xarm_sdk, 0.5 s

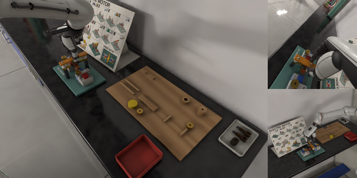R 676 203 116, 1 3 -100, 39 92 3, 8, tips 22 44 176, 22 84 178, 9 63 89, -15 61 80, -31 60 72. Base. Camera 216 -368 606, 60 33 -73, 47 -88 -1
arm.set_servo_cartesian([675.9, 202.9, 116.1, 178.3, 0.1, 156.9])
arm.set_gripper_position(50)
arm.move_thumb(22.2, 44.4, 176.2)
arm.move_index(22.3, 83.9, 178.0)
arm.move_middle(9.4, 63.5, 89.1)
arm.move_ring(-14.7, 61.1, 79.5)
arm.move_little(-31.4, 59.8, 72.2)
base.move(0.0, 0.0, 0.0)

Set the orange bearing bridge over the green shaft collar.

arm.set_servo_cartesian([674.1, 203.0, 112.5, 178.3, 0.2, 156.8])
arm.set_gripper_position(0)
arm.move_thumb(24.3, 61.2, 171.4)
arm.move_index(24.7, 68.5, 173.0)
arm.move_middle(9.3, 63.5, 88.9)
arm.move_ring(-15.1, 61.6, 79.1)
arm.move_little(-30.3, 59.0, 72.1)
base.move(0.0, -0.1, 0.0)
